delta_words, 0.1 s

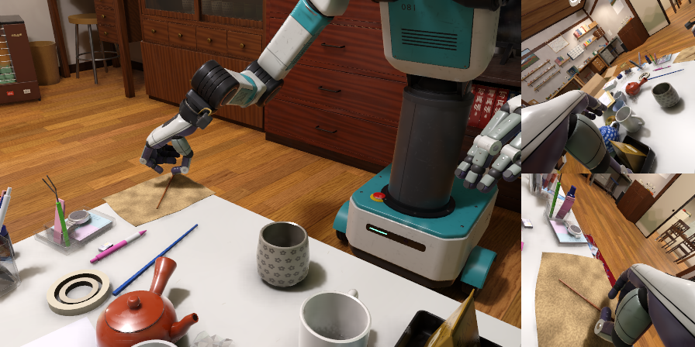R -192 416 816, 0 100 0, -100 0 4, 3, tips 18 32 104, 18 63 104, 6 37 87, -9 31 79, -18 32 70. L 276 225 437, -28 96 -10, 90 29 32, 93, tips 15 10 122, 21 -103 119, 4 -105 123, -13 -106 119, -28 -102 98. Camera 817, 0 45 89, 100 -1 0

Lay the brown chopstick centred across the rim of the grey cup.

R left 1 down 12 away 1 tipaway 0 open 1t500500500i500500500m500500500r500500500l501500501 L right 0
